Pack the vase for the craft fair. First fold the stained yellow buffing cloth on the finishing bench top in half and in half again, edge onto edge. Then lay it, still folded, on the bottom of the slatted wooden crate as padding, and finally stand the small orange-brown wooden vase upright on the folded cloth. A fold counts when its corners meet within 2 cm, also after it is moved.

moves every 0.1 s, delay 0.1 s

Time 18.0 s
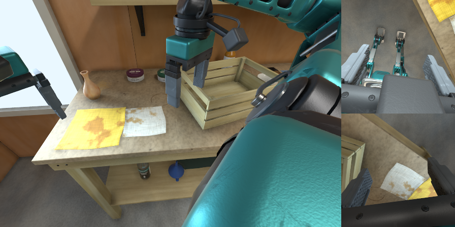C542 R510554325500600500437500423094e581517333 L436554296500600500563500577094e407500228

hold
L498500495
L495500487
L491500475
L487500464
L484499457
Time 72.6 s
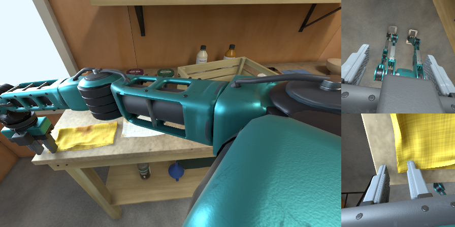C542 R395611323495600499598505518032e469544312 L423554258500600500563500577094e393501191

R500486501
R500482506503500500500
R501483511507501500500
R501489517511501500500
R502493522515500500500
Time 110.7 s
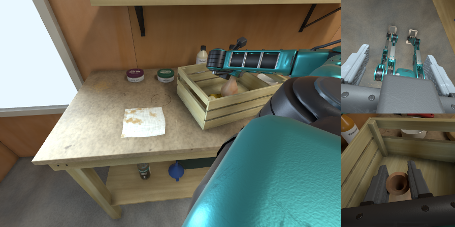C542 R574579403565547560568500427033e593535323 L423554258500600500563500577094e393502191

R499506499
hold
hold
R500494501
R501489502
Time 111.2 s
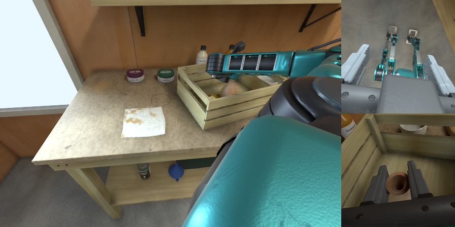C542 R574578403565547560568500427033e592535323 L423554258500600500563500577094e393502191

R501490505
R501494508
R501500506
R501506503
R500508501e499503501
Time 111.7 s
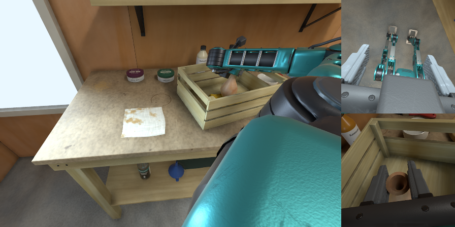C542 R574578405565547560568500427033e592535324 L423554258500600500563500577094e393501191

R500508500
hold
R500501499
hold
hold
R500501500500500500523
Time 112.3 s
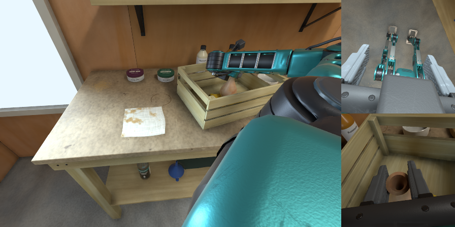C542 R574579405565547560568500427033e591535325 L423554258500600500563500577094e393501191

hold
hold
hold
hold
hold
hold
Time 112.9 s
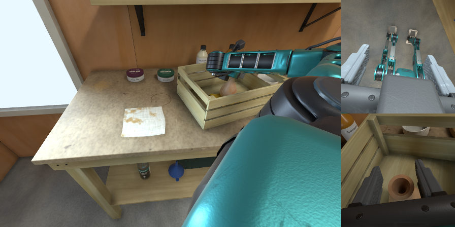C542 R574579405565547560568500427056e591535325 L423554258500600500563500577094e393501191

hold
hold
hold
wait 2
R500499499
R496495496
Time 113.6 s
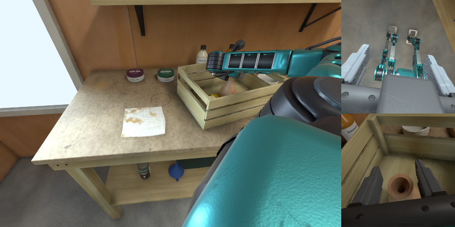C542 R574579405565547560568500427056e592535324 L423554258500600500563500577094e393501191

R491491492
R486487488
R484484485
R484479485
R485474486
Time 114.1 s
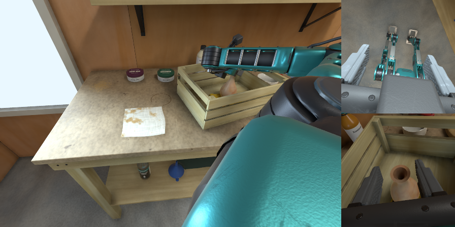C542 R567571398565547560568500427056e592535324 L423554258500600500563500577094e393501191

R485470486
R485469487
R488474490
R492483493
R497492497
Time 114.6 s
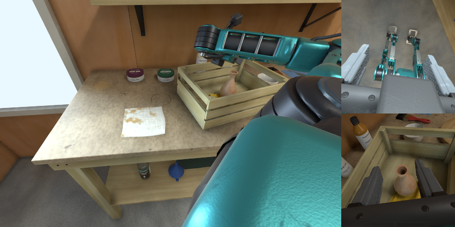C542 R559556392564547560568500427056e590534326 L423554258500600500563500577094e393501191

hold
R500500500
hold
hold
hold
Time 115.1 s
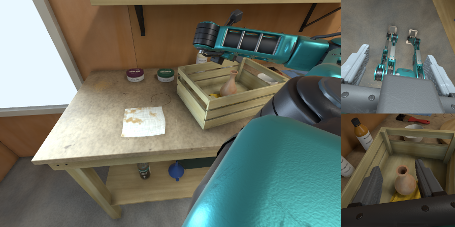C542 R559556392565547560568500427056e590534326 L423554258500600500563500577094e393501191

hold
hold
hold
hold
hold
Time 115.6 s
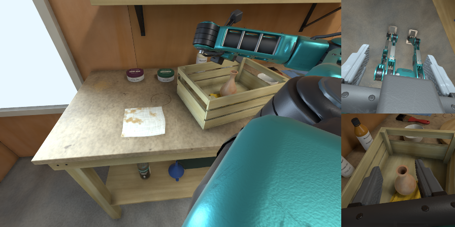C542 R559556392565547560568500427056e590534326 L423554258500600500563500577094e393501191

done
